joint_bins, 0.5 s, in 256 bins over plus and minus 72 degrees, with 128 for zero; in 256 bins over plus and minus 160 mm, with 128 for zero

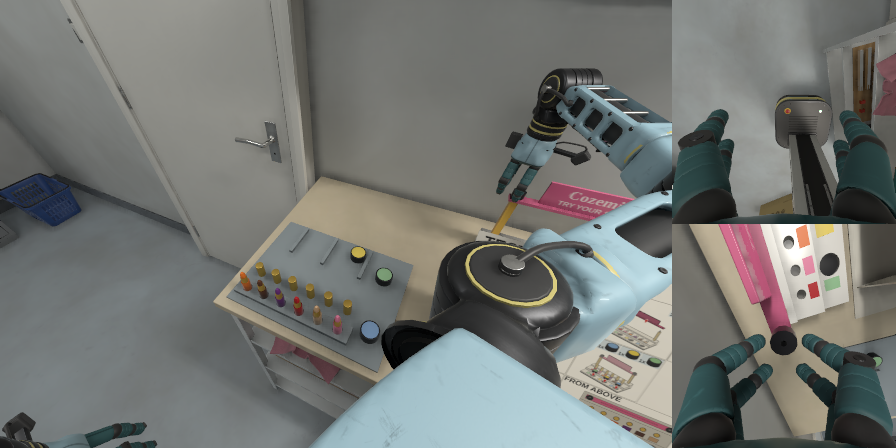R joints 82 126 -80 75 -86 94 42, 107 -727 220, 0 0 -100, 4 100 0, 37, tips 19 -27 131, 19 26 131, -19 22 130, -19 -21 130. L joints 49 47 -67 119 -117 96 -24, 383 150 62, 0 0 -100, 0 -100 0, 112, tips 19 66 131, 19 -66 131, -19 -66 131, -19 66 131. Torso joints 752. Base. Head -50 45. Camera 104 -65 606, 45 -55 -70, -77 -64 0

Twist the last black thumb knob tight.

133 135 126 138 127 129 26 81 128 128 128 128 128 128 128 128 128 128 127 128 128 128 128 128 127 127 128 255 128 128 128 128 128 128 128 128 128 128 128 128 131 128 128 128 128 128
